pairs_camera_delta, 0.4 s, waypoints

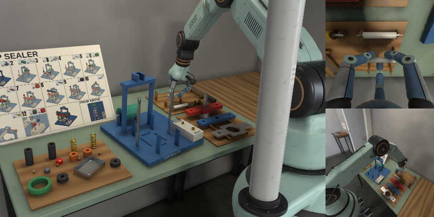R 54 -62 1336, -18 81 56, -98 -12 -13, 22, tips 0 -21 147, 18 11 146, -14 8 149. Base. Camera 571, 7 -90 -43

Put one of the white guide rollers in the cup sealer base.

position x=+23 y=-66 z=-90 rotation rx=-0.8 ry=-2.1 rz=-1.0 grip=-15 thumb thumb_x=+0 thumb_y=+1 thumb_z=+0 index index_x=-2 index_y=+0 index_z=-1 middle middle_x=+4 middle_y=-3 middle_z=-2 | base forward=+0 left=+0 turn_left=+0.0
